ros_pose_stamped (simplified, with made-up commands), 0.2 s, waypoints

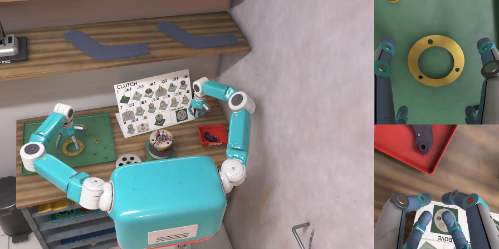R 576 -269 127, 0 1 -100, 34 94 1, 24, tips 0 -19 123, 19 0 123, 0 19 123, -19 0 123. L 531 399 78, -1 1 -100, -88 -47 0, 126, tips 0 73 123, 73 0 123, 0 -73 123, -73 0 123. Base. Camera -672 176 1555, 63 -20 -75, -21 -97 9
right_pose: {position: {x: 0.5757, y: -0.2690, z: 0.1275}, orientation: {x: -0.173, y: -0.985, z: -0.005, w: 0.002}}
right_gripper: {position: 0.0245}
right_thumb: {thumb_x: 0.0000, thumb_y: -0.0186, thumb_z: 0.1230}
right_index: {index_x: 0.0186, index_y: 0.0000, index_z: 0.1229}
right_middle: {middle_x: 0.0000, middle_y: 0.0192, middle_z: 0.1233}
right_ring: {ring_x: -0.0188, ring_y: 0.0000, ring_z: 0.1230}
left_pose: {position: {x: 0.5310, y: 0.3990, z: 0.0776}, orientation: {x: -0.858, y: 0.513, z: 0.004, w: 0.001}}
left_gripper: {position: 0.1261}
left_thumb: {thumb_x: 0.0000, thumb_y: 0.0729, thumb_z: 0.1231}
left_index: {index_x: 0.0728, index_y: 0.0000, index_z: 0.1232}
left_middle: {middle_x: 0.0000, middle_y: -0.0731, middle_z: 0.1232}
left_ring: {ring_x: -0.0734, ring_y: 0.0000, ring_z: 0.1233}
base: {forward: 0.0000, left: 0.0000, turn_left: 0.000}

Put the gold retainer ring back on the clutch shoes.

right_gripper: {position: 0.0246}
right_thumb: {thumb_x: 0.0000, thumb_y: -0.0185, thumb_z: 0.1229}
right_index: {index_x: 0.0179, index_y: 0.0000, index_z: 0.1229}
right_middle: {middle_x: 0.0000, middle_y: 0.0189, middle_z: 0.1232}
right_ring: {ring_x: -0.0187, ring_y: 0.0000, ring_z: 0.1230}
left_pose: {position: {x: 0.5322, y: 0.3981, z: 0.0640}, orientation: {x: -0.858, y: 0.513, z: 0.004, w: 0.001}}
left_gripper: {position: 0.1210}
left_thumb: {thumb_x: 0.0000, thumb_y: 0.0664, thumb_z: 0.1233}
left_index: {index_x: 0.0679, index_y: 0.0000, index_z: 0.1232}
left_middle: {middle_x: 0.0000, middle_y: -0.0675, middle_z: 0.1233}
left_ring: {ring_x: -0.0675, ring_y: 0.0000, ring_z: 0.1232}
base: {forward: -0.0001, left: 0.0000, turn_left: 0.000}
